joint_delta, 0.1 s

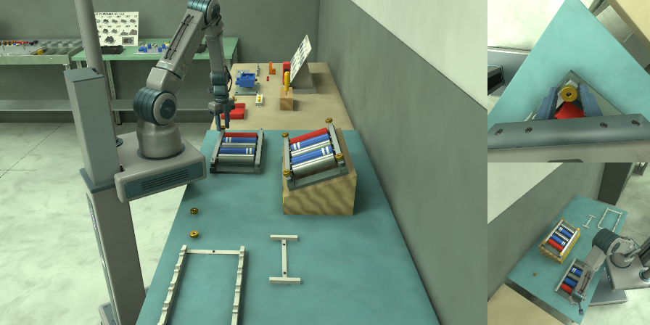R joints -22 40 16 116 -23 27 -46, 434 257 913, 0 0 -100, 98 18 0, 36. Torso joints 613. Base. Camera -360 -1313 1637, 44 77 -46, 86 -51 -3

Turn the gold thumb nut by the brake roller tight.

R561514576500402520278500 B500500500
